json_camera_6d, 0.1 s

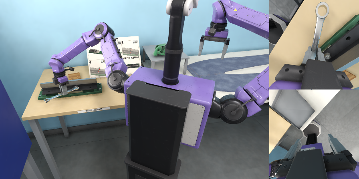R 375 -172 889, 1 83 56, 91 23 -35, 94. L -455 16 1172, -1 84 54, -69 -40 61, 20. Base. Camera 1527, -1 -83 -56
{"right": {"position": [0.375, -0.172, 0.889], "rotation": [0.417, -0.512, 0.751, 0.909, 0.226, -0.350], "gripper": 0.094}, "left": {"position": [-0.455, 0.016, 1.172], "rotation": [-0.727, 0.362, -0.584, -0.687, -0.396, 0.610], "gripper": 0.020}, "base": [0.000, 0.000, 0.000]}

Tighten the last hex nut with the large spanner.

{"right": {"position": [0.375, -0.172, 0.889], "rotation": [0.417, -0.512, 0.751, 0.909, 0.227, -0.350], "gripper": 0.094}, "left": {"position": [-0.458, 0.014, 1.175], "rotation": [-0.768, 0.336, -0.545, -0.640, -0.419, 0.644], "gripper": 0.000}, "base": [0.000, 0.000, 0.000]}
